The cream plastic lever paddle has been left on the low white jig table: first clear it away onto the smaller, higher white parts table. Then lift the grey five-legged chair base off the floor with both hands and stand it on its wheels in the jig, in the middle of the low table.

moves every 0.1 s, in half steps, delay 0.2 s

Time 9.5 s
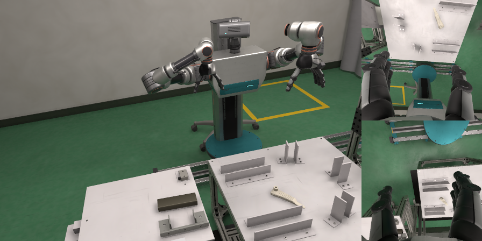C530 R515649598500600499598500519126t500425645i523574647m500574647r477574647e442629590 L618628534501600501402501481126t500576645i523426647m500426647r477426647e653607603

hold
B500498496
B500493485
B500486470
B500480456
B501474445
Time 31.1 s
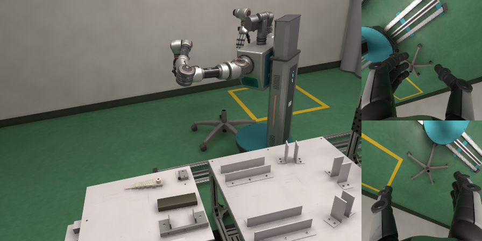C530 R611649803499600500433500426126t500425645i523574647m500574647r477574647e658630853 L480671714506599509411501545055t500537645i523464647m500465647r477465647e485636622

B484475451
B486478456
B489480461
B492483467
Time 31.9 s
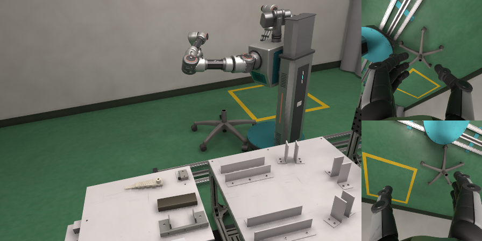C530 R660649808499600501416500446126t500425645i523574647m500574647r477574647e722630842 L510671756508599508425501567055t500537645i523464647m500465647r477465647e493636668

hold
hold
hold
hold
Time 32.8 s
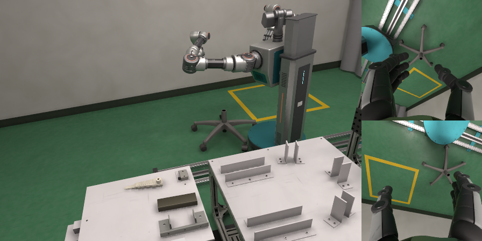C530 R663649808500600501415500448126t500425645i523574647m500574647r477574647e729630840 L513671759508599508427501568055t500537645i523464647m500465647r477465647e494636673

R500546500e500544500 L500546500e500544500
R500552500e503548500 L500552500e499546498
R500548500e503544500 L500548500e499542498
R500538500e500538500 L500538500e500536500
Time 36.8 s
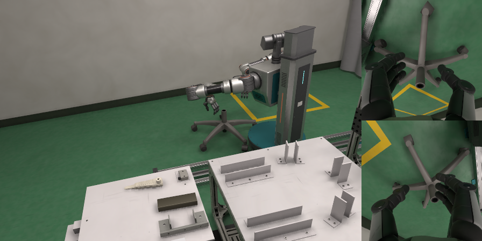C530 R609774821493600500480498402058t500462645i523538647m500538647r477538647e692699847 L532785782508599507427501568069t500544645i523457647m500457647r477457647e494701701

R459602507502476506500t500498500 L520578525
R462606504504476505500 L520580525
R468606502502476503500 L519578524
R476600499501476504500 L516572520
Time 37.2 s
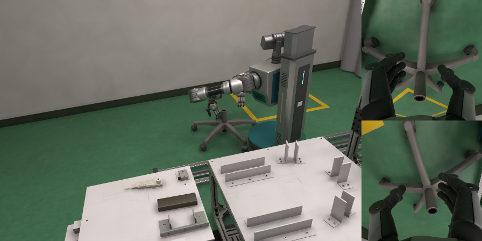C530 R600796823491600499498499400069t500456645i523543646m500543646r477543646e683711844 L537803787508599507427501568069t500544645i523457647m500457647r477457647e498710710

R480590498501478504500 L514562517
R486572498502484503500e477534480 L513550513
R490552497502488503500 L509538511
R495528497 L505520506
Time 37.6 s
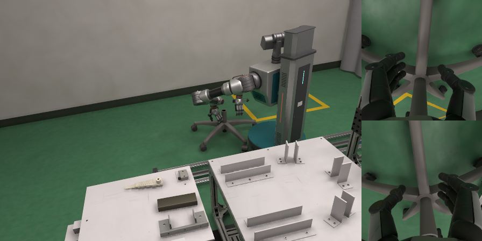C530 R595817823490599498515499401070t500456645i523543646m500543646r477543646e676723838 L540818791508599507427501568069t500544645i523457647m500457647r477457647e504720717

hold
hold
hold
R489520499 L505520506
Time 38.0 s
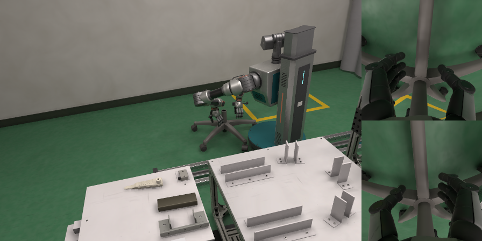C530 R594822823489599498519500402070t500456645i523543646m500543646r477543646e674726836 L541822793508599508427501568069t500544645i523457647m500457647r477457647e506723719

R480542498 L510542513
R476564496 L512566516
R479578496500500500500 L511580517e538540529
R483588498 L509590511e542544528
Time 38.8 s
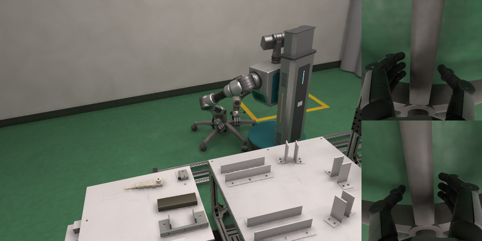C530 R588847822490599497519499402070t500456645i523543646m500543646r477543646e663740823 L545847797509599507427501568069t500544645i523457647m500457647r477457647e518736728

R496536501 L502536503
R497518500 L501518502
R500506500
hold
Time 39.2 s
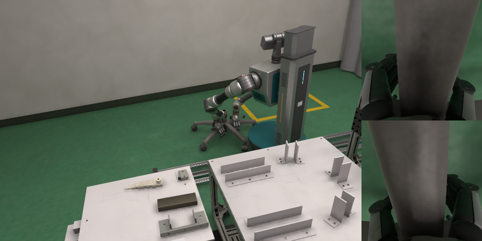C530 R587858821489599497519499402070t500456645i523543646m500543646r477543646e657747813 L545858798509599507427501568069t500544645i523457647m500457647r477457647e526743731

R500500500
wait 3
R498500501
hold
R499500498
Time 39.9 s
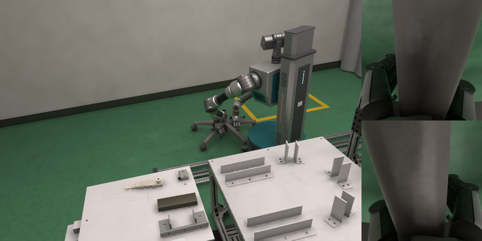C530 R587858821489599498519500402070t500456645i523543646m500543646r477543646e657748813 L545858798508599508427501568069t500544645i523457647m500457647r477457647e526743731

hold
hold
Lt500479500i500515500m500502500r500515500
Lt500477501i500513501r500513501
Lt500468493i500519498r500519498
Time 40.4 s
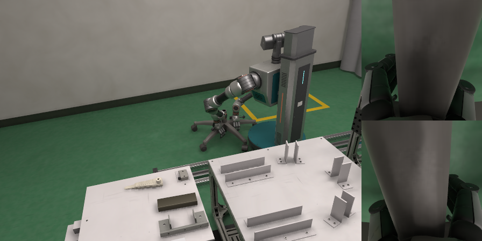C530 R586858821489599498519500402070t500456645i523543646m500543646r477543646e657748812 L545858798508599508427501568069t500544645i523457647m500457647r477457647e526743731

Lt500466485i500518496r500518496
Lt500468482i500518495r500518495
Lt500472480i500518494r500518494
Lt500478483i500517493r500517493
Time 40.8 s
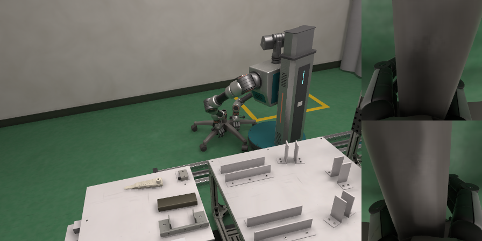C530 R586858821489599498519500402070t500456645i523543646m500543646r477543646e657748812 L545858798508599508427501568033t500510638i523479645m500459647r477479645e526743731

Lt500481485i500516492r500516492
Lt500484487i500516491r500516491
Lt500485489i500515490r500515490
Lt500487491i500514489r500514489
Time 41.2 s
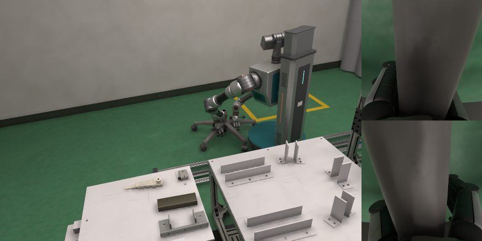C530 R586858821489599498519500402070t500456645i523543646m500543646r477543646e657748812 L545858798508599508427501568008t500484620i523498637m500459647r477499637e526743731

Lt500488490i500513489r500513489
Lt500488479i500512488r500512488
Rt500517500i500485500m500498500r500485500 Lt500490482i500511487r500511487
Rt500521501i500489502r500489502 Lt500493486i500510487m500500499r500511487
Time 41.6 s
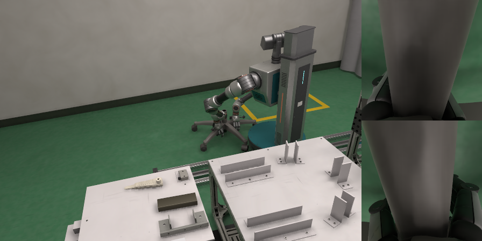C530 R586858821489599498519500402070t500456645i523543646m500543646r477543646e657748812 L545858798508599508427500569000t500474612i523514625m500459647r477513626e526743731

Rt500531494i500481497r500481497 Lt500496490i500510487r500510487
Rt500535486i500482496r500503500 Lt500499493i500509487m500500499r500509487
Rt500533483i500482495r500495499
Rt500529480i500483494r500492502 Lt500501495i500502493m500500501r500508487
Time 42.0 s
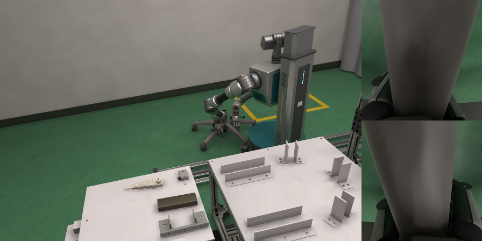C530 R586858821489599498519500402046t500478644i523528646m500542646r477528646e657748812 L545858798508599508427500569000t500474606i523521614m500459646r477517617e526743730

Rt500523482i500483493r500482495 Lt500500494i500500494r500507487
Rt500520484i500484492r500482495 Lt500499493i500500495r500507487
Rt500517486i500485491r500482494 Lt500498490i500500496r500506486
Rt500515487i500485490r500483492 Lt500496488i500500497r500506487
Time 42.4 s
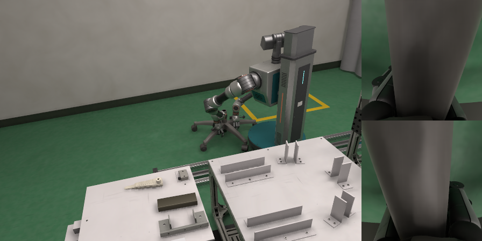C530 R586858821489599498519500402013t500511624i523507639m500541646r477519645e657748812 L545858798508599508427500569000t500477604i523523606m500459647r477521607e526743730

Rt500513487i500486489r500484491 Lt500495486i500500497r500505487
Rt500511479i500487488r500484490
Rt500512476i500488488r500486490 Lt500497498r500501493
R500498500t500509482i500489487m500499500r500486489 L501494504t500497496i500500497r500502491
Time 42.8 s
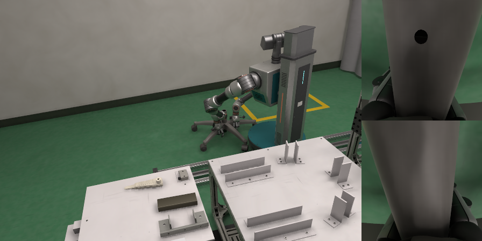C530 R586858822489599498519500402000t500526610i523490627m500541646r477499636e657748812 L545858797508599508428500569000t500477600i523522603m500459647r477521603e526743731

R511496511t500505487i500490487r500487488 L512494516t500497494r500503490
R524496524t500502492i500491487r500488488 L524496527t500497489i500500496r500505487
R529496531t500499495i500492487m500499501r500489488 L532496534
R530496532 L532496534t500497489i500500497r500505487
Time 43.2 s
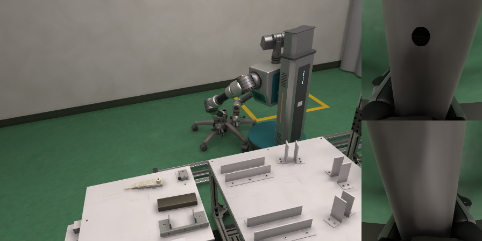C530 R588858823489599499519501402000t500527602i523480615m500541647r477487625e658748813 L547858799508599508428500569000t500477601i523521601m500459647r477520603e527744731

R530496532t500500495i500498492m500501500r500490487 L533496535
R530496532t500500493i500500493r500491486 L530496535
R529496533t500501492r500491487 L532496534
R529496533t500503490r500492487 L532496534
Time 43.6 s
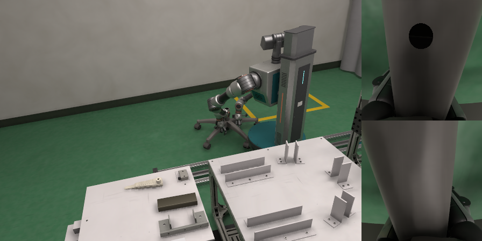C530 R595858830489599498519500402000t500523603i523477605m500541647r477480616e664747817 L554858807508599508428500569000t500477600i523521599m500459647r477520602e534745737

R529496533t500504487i500500497r500493486 L534496534
R529496533t500506485i500500497r500493486 L533496532
R526492530 L529492531
R521482524t500503500r500500494 L524484524
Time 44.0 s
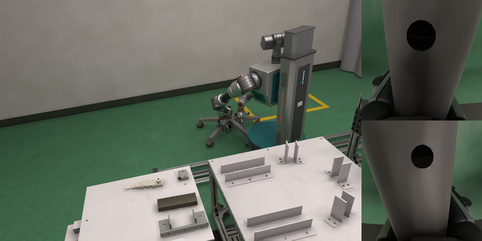C530 R602859838489599498520500402001t500523600i523477601m500542647r477478607e669747820 L561858814508599508428501569000t500477600i523521599m500459647r477520602e542746743

R511462514t500503497i500500497r500500493 L515462516e484476512
R502438506t500503494r500499492 L506438508
R497408502t500503489i500500496r500496489 L499414506
R497394502t500504489r500495487 L498398504
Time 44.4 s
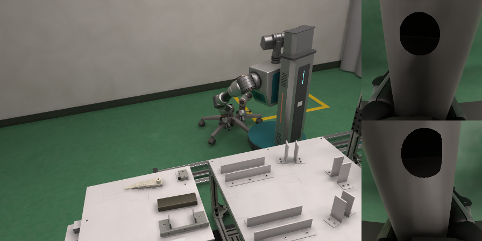C530 R606854842489599498520500402001t500523602i523478599m500542647r477480604e674745824 L565854818508599507428501569000t500477600i523521599m500459647r477520602e546745747

R498390501t500504488i500500496 L497392502
R498390501 L498394501
R497388500 L498392501
R496388495 L497392500e453440496
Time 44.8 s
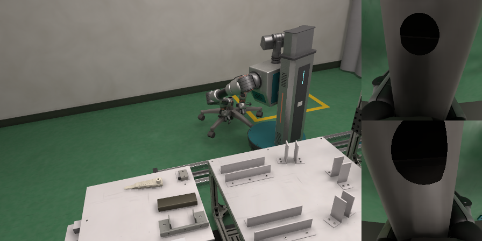C530 R606833842489599498520500402001t500523599i523479596m500542647r477480602e682733834 L565834818509599507428501569000t500476599i523521599m500459647r477520602e532735745

R495388494e517442528 L498392497e458440495
R494390492e513442523 L496394495e461442493
R493388488e512444521 L495392491
R492388483498504501500e509448518 L494390489500500503500
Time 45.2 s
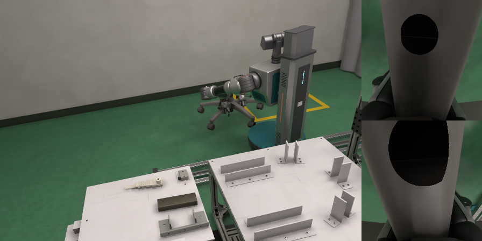C530 R606811841490599498520500402001t500523599i523480595m500542647r477480602e688721841 L565812818509599508428501569000t500476599i523521599m500459647r477520602e522723744

R491390482498506501500e505446516 L493390488500502503500
R491392479500506500500e503450513 L494392487500502503500
R491392476500506500500e501450512 L493394485501502502500
R492392473501508502500e497448510 L489392483501504502500
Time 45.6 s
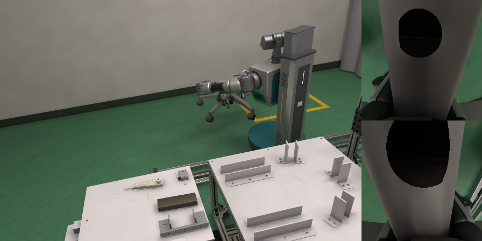C530 R605789838489599497518499402001t500523599i523480595m500542647r477480602e691709845 L563790815509599507429502570000t500476599i523520599m500459647r477520601e514711741

R491392472500508500500e493450508 L488392481500504503500
R491392469500508500500e492452506 L488394481500504503500
R491394469e488450504 L488386481
R491394469501506502500e484446502 L490386480501502502500
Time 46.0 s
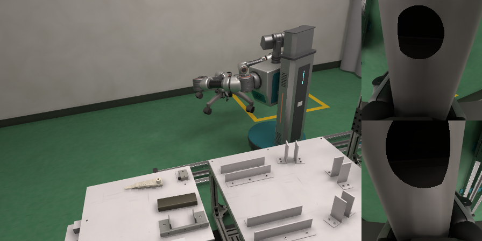C530 R603768832489599498515499401000t500523599i523480595m500542647r477480602e691699847 L561769811510599507432502573000t500476599i523520599m500459647r477520601e508699737

R491394469501508502500e487444503 L490388480501502502500
R492396471e483446501 L488392479501502502500e493472491
R491394472502506499500e482446499 L488392479501502502500e490446477
R489392470502508499500e479444496 L488392479501502502500e492428481
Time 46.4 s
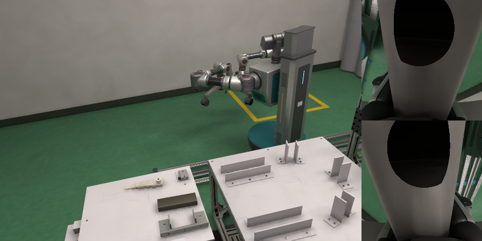C530 R602747826488599498511499401000t500524599i523480595m500542647r477480602e689689848 L558747806510599506434502575000t500476599i523520599m500459647r477520602e504688732

R491394469e477444493 L490390477501502502500e494438479
R491396472502506499500e478444492 L490392477501502502500e497444480
R489396470502508499500e476442489 L488394479501502502500e498448481
R489396470503508500500e474442487 L488396479501504502500e500448480
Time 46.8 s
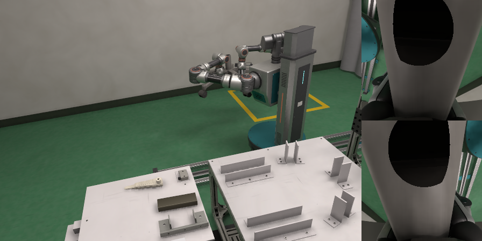C530 R600725820489599498508499400000t500524599i523480595m500542647r477480602e685678847 L556725801510599506437502578000t500476599i523520599m500459647r477520601e502677728

R491400472503508500500e476444486 L490400480e502448480
R493408475e479446483 L491406482501502502500e503456485
R495424478502506499500e483454485 L493422485501502502500e503466488
R496440482e487466487 L496438488e503470490
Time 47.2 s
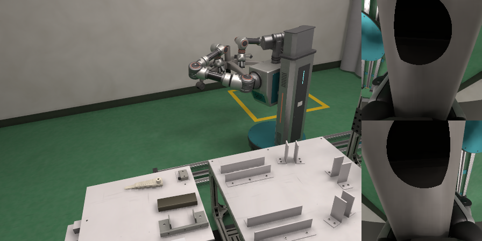C530 R598705814489599499504499400000t500524599i523480595m500542647r477480602e681666845 L554705797510599506440502580000t500476599i523520599m500459647r477520601e502666724

R498464491e494480492 L497462492e502482493
Re498490497 Le502492496
hold
Rt500502501r500498495
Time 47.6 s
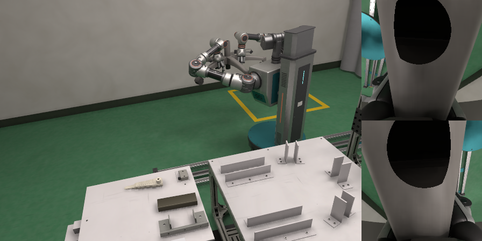C530 R597696811489599499503499400000t500524599i523480595m500542647r477480602e678660842 L553696795510599505441502581000t500476599i523520599m500459647r477520601e503661722

Rt500501499r500497491
Rt500501497r500495488
Rt500501493r500495487 L500488497
Rt500502491
Rt500502491r500495487
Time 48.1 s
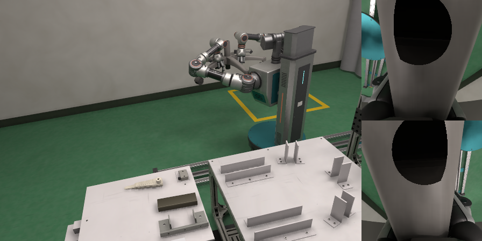C530 R597696811489599498503499400001t500523601i523480595m500542647r477480602e678660842 L552696795510599505441502581000t500476599i523520599m500459647r477520601e503661722

L502488499504498502500
hold
hold
B500500504
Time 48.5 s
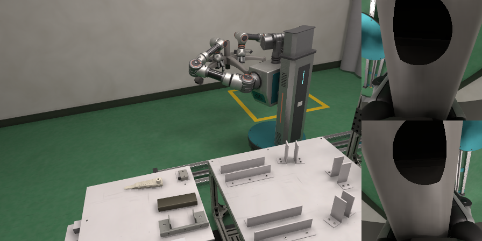C530 R597696811489599498503499400001t500522599i523480595m500542647r477480601e678660842 L552696795510599505441502581000t500476599i523520599m500459647r477520601e503661722

B499499515
B499498530
B499497545
B498496557
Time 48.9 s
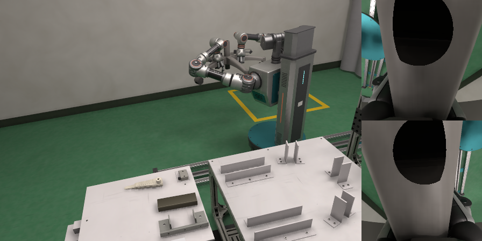C530 R596696810489599498505499400002t500522599i523480595m500542647r477480601e676660843 L551696793509599505439502579000t500476599i523520599m500459647r477520601e503661719

B498495565
B498495568
B497495568
B497496563
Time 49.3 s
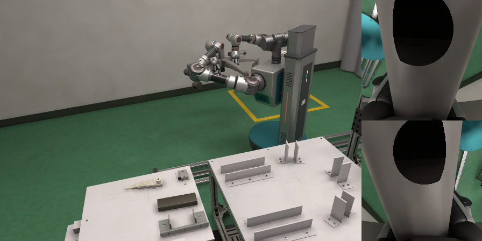C530 R581696800489599496521499402002t500522599i523480595m500542647r477480601e654660845 L540696776508599507427501568000t500476599i523520599m500459647r477520601e504661695

L503490498504498502500 B497497555
B497497543
B498498529
R503492500501504502500 L503490500501498502500 B499499513
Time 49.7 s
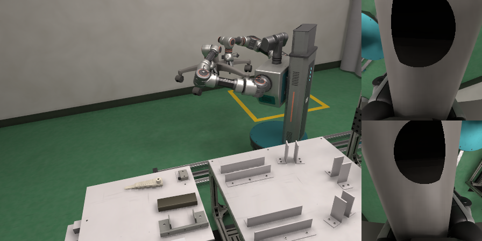C530 R566696785490599495540499408002t500522599i523480595m500542647r477480601e630660843 L531696753507599509415501553000t500476599i523520599m500459647r477520601e511661667

B501500504
L501490502 B501501505
B501502510
B502501516
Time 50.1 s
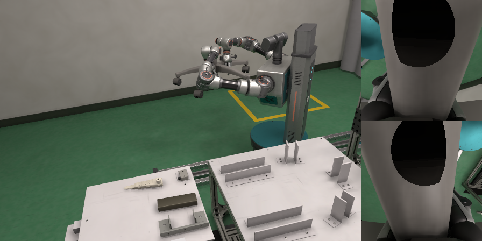C530 R562696780491599494545499411001t500522599i523479595m500542647r477480601e623660842 L529696746507599509412501548000t500476599i523520599m500459647r477520601e515661659

B502502521
B502503526
B504503530
B505503535
